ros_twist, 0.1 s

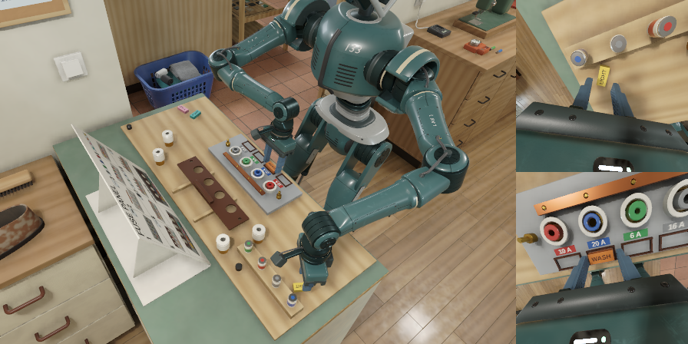R 348 30 47, 14 0 -99, 0 -100 0, 51. L 538 401 66, 0 0 -100, -53 -85 0, 34. Base. Camera 910 639 873, -44 -53 -73, -80 59 5

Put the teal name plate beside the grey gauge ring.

right_twist: {linear: {x: 0.030, y: -0.141, z: 0.047}, angular: {x: -0.03, y: 0.00, z: 0.09}}
right_gripper: {position: 0.051}
left_twist: {linear: {x: 0.000, y: 0.000, z: 0.000}, angular: {x: 0.00, y: 0.00, z: 0.00}}
left_gripper: {position: 0.034}
cmd_vel: {linear: {x: 0.000, y: 0.000}, angular: {z: 0.00}}
